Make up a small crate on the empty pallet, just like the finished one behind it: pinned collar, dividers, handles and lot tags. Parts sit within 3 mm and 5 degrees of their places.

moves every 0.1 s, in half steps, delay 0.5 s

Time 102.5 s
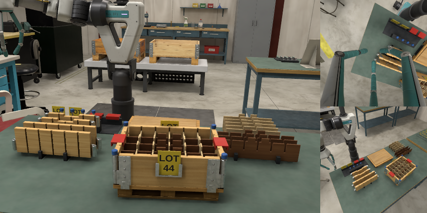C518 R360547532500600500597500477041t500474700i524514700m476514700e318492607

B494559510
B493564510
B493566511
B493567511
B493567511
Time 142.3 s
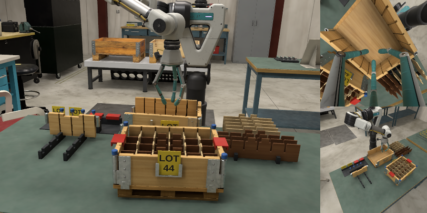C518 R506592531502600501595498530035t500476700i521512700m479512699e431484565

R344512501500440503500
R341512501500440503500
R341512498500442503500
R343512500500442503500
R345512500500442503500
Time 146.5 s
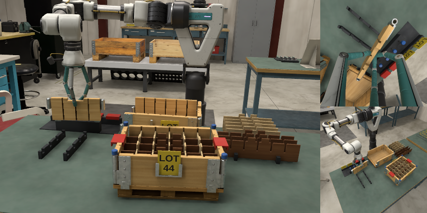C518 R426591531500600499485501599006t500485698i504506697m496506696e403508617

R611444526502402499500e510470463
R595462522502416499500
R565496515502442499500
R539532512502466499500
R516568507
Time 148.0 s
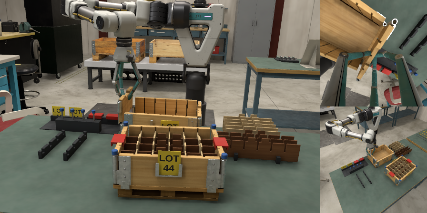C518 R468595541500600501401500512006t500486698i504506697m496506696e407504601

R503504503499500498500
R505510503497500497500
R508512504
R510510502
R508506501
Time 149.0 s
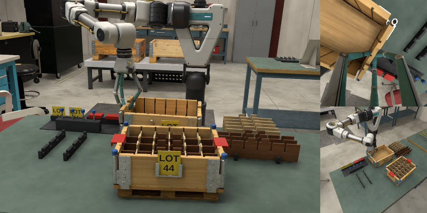C518 R469602541502600499401502512006t500486698i504506697m496506696e407506601

Rt500524491i478483488m521484489
hold
hold
R503502500t500512496i489491495m511492495
Rt500499500i500500501m500500501
Ri501500500m499500500
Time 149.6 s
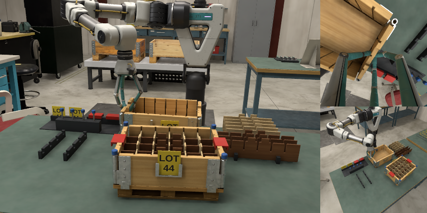C518 R469603541502600499401502512007t500486698i504506697m496506696e407506600

Rt500499500i501500500m499500500
R501500502t500499500i501500499m499500499
Rt500498500i502501500m498501500
Rt500493500i511504501m490504501
Rt500493501i513504502m488504502
Rt500497501m491502502
Rt500501501i504500501m496500502
R503484503m498500501
R504460502
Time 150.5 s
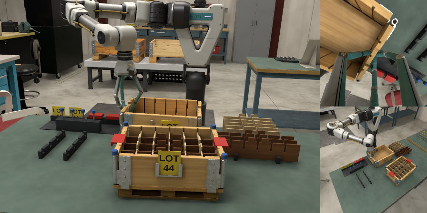C518 R469604541502600499401502512014t500482698i507508697m493509697e407507600

R503436503
R501420502500502500500
R491426505500514500500i501500500
R477450507500534500500
R457480511501560502500e487508550
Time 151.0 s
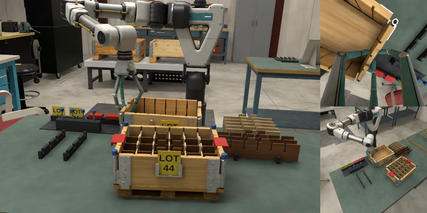C518 R469603541502600499401502512031t500478700i519511699m481511700e407506601

R439508515503584500500e485518563
R426524518503600500500e487522568
R419534519503608500500
R417536520501612502500
R417536520501612502500
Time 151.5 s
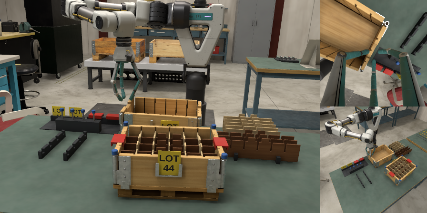C518 R466590541502600499403502524032t500478700i520511699m481512700e405505607

R420536518500610503500
R425534516500604503500
R436530515501588502500
R452522512501566502500
R471512509501542502500
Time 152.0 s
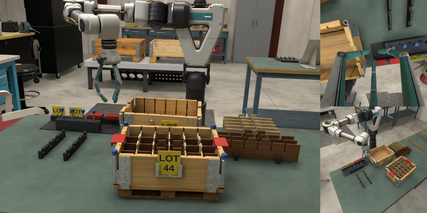C518 R450596545501600500445501583032t500478700i520511699m481512700e403510621

hold
hold
hold
hold
R501510502498500501500
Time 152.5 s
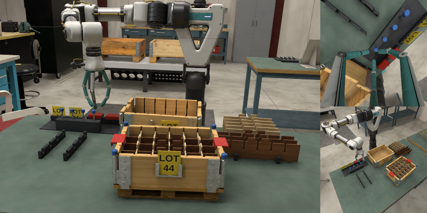C518 R436602547501600500507500600032t500478700i520511699m481512700e402514629

R500520500t500502500i498499500m502499500
R500528503t500505499i495497499m505496499
R501528502t500502500i498499500m502499500
R501518502t500505500i496498500m504497500
Rm503498500
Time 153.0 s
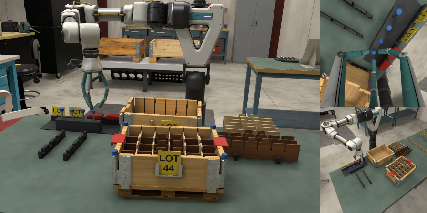C518 R434603548500600500513500599032t500478700i520511699m481512700e402514629

Rt500505500i496498500m504498500
R503498503t500503500i496498500m503498500
Rt500511496i487493495m513493495
Rt500501500i499500500m501499500
Rt500503499i496498499m504498499
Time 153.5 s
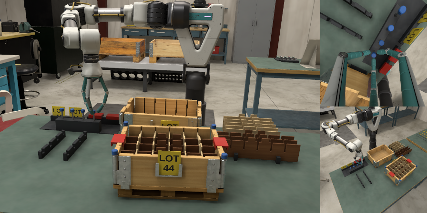C518 R434608547500600500513500599019t500484699i515508699m486508699e403514628

R503494500t500508497i489493496m511493496
R503474500t500514495i483489493m517490493
R503450500t500512496i485491494m515491494
R503418503t500510496i486491494m514492494
R507398505t500509497i488492495m512493495
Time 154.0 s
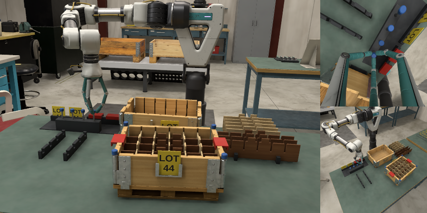C518 R434608548500600499513501599013t500487699i512507699m489507699e402514628

R525392511i489493495m511494495
R549400521i488492495m512494495
R584408534
R611416545
R628422552i487492495m513492495
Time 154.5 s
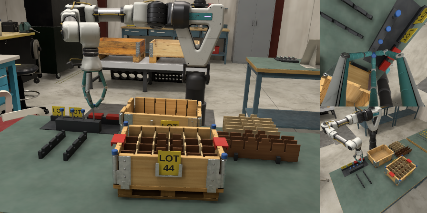C518 R434597548500600499513501599011t500489698i511506699m490506699e403514630

R635426554
R632432554
R625440552e508452444
R599462542
R570482530
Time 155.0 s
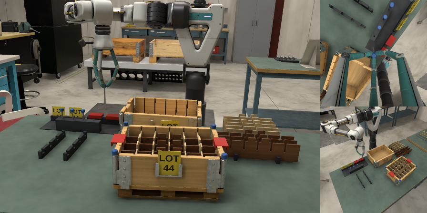C518 R451578554499600499513501599011t500489698i511506699m490506699e403511628

R540496519m512493495
hold
R508498504502500499500
hold
hold
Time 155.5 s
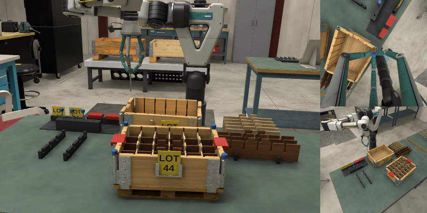C518 R474568564499600499513501599011t500489698i511506699m490506699e404502616

hold
R497508505502500499500
R489520509
R483528511502500499500
R483528511
